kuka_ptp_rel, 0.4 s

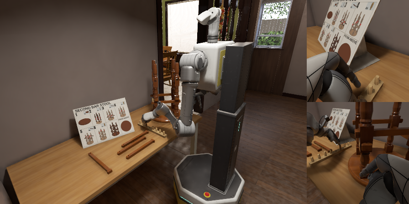R joints -13 71 -60 126 -21 -10 94, 253 -199 740, -20 54 -82, 94 35 0, 73, tips 9 -10 133, 16 110 135, 6 47 80, -11 43 72. L joints -6 16 -39 100 -37 -60 117, 510 160 675, 46 -34 -82, -62 -78 -2, 14, tips 15 -29 134, 16 -72 135, 7 -47 80, -11 -44 71. Torso joints 728. Base. Camera -406 1141 1411, 60 -70 -39, -77 -63 -4

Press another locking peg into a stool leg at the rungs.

R: GRIP(72.7)
L: PTP_REL {A1 0.54, A2 -0.40, A3 0.43, A4 -2.75, A5 -0.21, A6 2.04, A7 1.30}
L: GRIP(14.1)
